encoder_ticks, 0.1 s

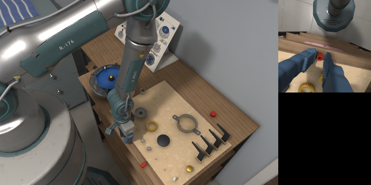R joints 18 65 133 -1 -18 -5, 327 -92 39, 0 1 -100, 20 98 1, 21. Torso joints 395. Camera 70 -460 893, 43 45 -78, 72 -69 -1
2247,2786,3559,2036,1846,1993,21,395

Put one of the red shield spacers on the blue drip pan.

2247,2789,3557,2036,1846,1993,21,395
